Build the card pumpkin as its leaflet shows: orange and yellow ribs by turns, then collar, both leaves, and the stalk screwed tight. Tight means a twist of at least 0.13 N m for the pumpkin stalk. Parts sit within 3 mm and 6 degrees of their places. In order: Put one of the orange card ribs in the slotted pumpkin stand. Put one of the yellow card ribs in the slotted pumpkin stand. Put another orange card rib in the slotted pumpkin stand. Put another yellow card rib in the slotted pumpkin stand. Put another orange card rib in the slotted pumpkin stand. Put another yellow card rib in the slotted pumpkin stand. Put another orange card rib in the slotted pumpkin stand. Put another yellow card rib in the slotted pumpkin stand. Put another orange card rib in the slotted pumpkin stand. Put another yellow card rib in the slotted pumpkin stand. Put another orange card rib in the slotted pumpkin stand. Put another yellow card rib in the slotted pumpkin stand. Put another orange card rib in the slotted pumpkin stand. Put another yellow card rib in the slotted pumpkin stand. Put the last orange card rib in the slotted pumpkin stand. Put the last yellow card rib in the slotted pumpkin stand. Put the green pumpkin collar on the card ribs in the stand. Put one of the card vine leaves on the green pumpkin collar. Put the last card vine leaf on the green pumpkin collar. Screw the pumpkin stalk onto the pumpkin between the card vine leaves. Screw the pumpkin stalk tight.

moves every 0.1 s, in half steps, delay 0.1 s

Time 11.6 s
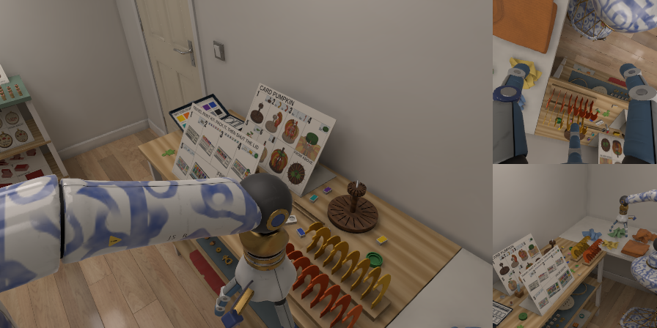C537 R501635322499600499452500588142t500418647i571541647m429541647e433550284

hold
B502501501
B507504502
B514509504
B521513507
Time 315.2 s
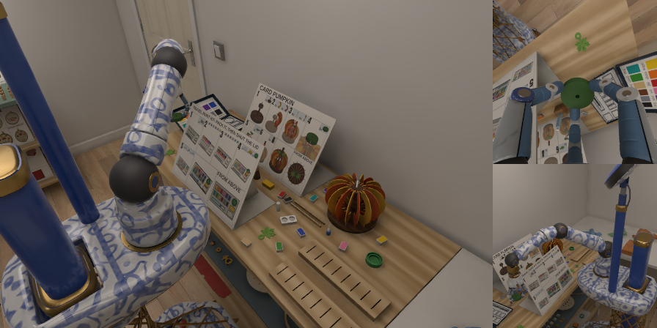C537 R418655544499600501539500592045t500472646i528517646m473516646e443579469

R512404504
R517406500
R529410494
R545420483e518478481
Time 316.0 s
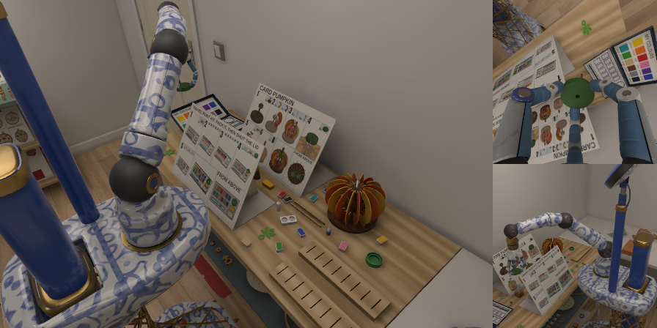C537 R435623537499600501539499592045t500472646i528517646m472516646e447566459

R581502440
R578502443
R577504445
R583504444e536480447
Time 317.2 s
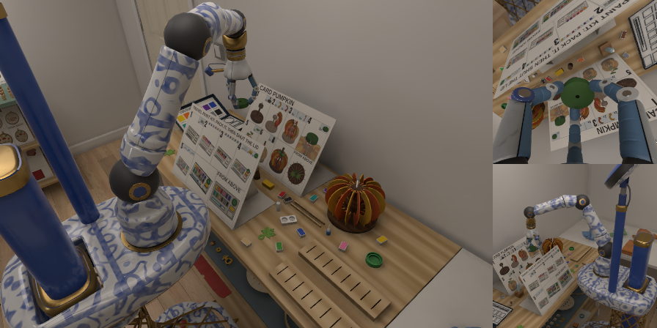C537 R489625500498600501538500592045t500472646i528517646m472516646e467550423

R578504443
R576504446
R575508448
R576512446
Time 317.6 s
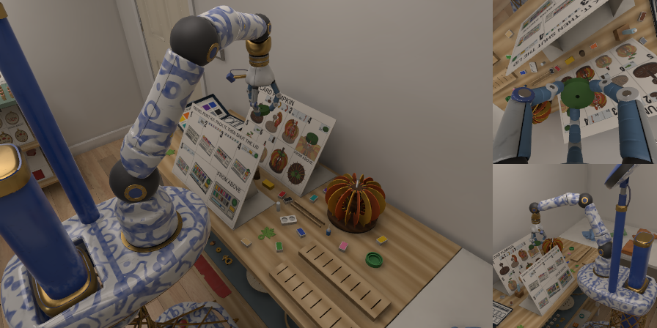C537 R506626487498600501538500592045t500473646i528517646m472516646e472550416

R580514444
R581516445
R582518448e536522477
R583518447
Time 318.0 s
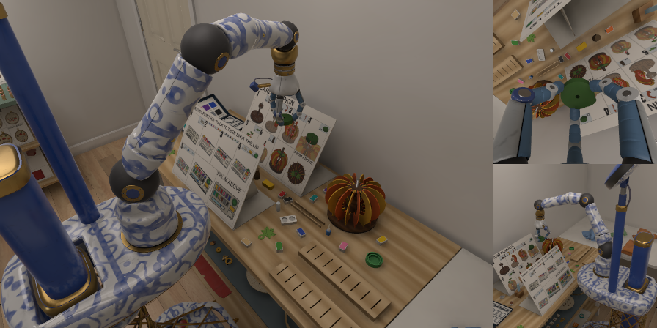C537 R524630475498600501538500592045t500473646i528517646m472516646e477552411

R581520445
R583520444
R581518445
R580516444
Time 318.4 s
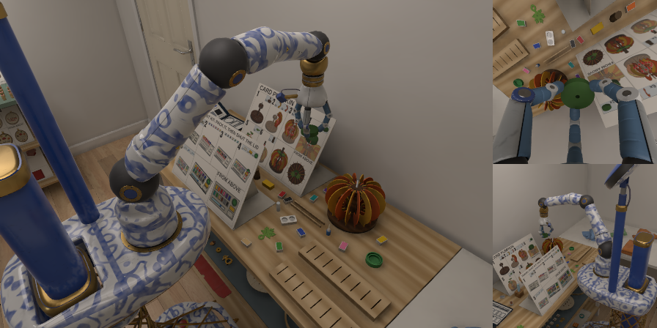C537 R543634463498600501538500592045t500473646i528517646m472516646e486559407

R577518445
R576522446
R575522448
R570520452
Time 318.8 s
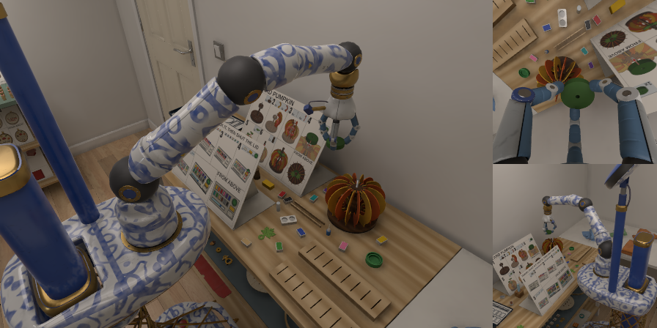C537 R560639451498600501538500592045t500473646i528517646m472516646e494567404

R560518457
R550514465
R539510474t500511496i482492493m518492493
R528506481
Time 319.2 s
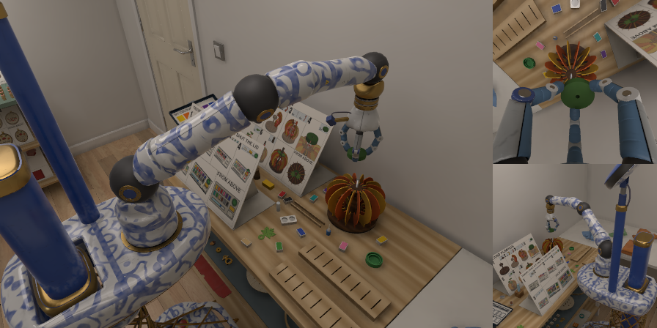C537 R573642442498600501539500592045t500473646i528517646m472516646e501577405

R517504487
hold
hold
hold
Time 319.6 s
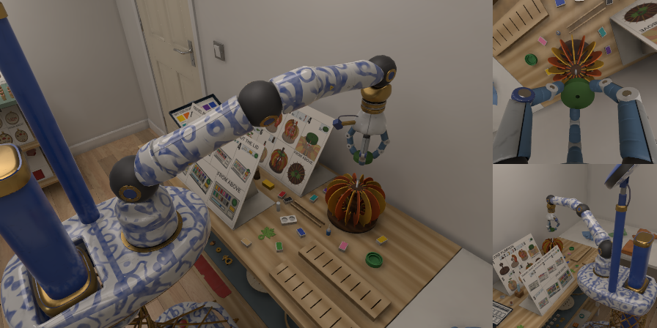C537 R576643440499600501539500592045t500473646i528517646m472516646e503581405

hold
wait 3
R502508501
R503520500
R503532500e508512489
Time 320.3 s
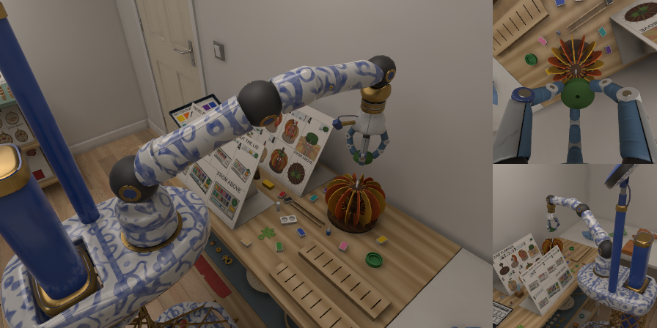C537 R576644440499600501539500592045t500473646i528517646m472516646e503581405

R501542498e508514486
R498550499
R496550499
R496544499
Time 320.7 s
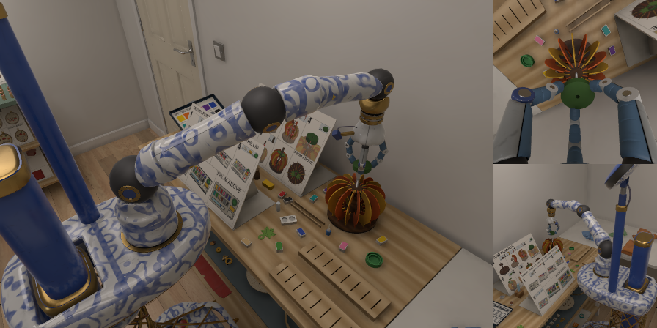C537 R576653440499600500539500592045t500473646i528517646m472516646e504584403

R498536499i481493493m518493493
R498524499
R498514499
hold
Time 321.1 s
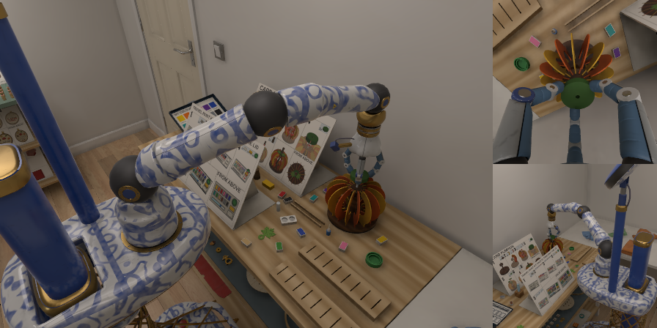C537 R576661440499600500539500592045t500473646i528517646m472516646e505585402

hold
hold
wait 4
R498500499
R497502500
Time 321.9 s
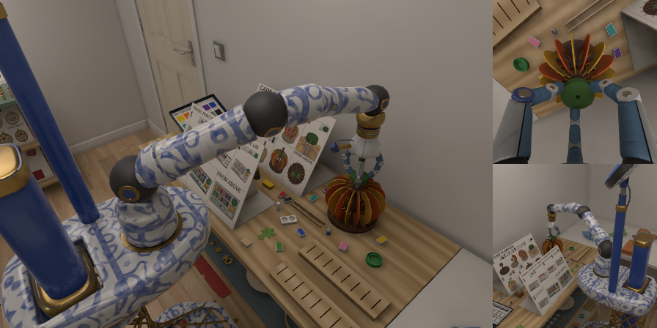C537 R575662440499600501539500592045t500473646i527517646m472516646e505585402

Ri482491493m519494494
R499500502
R500502500
R500502500
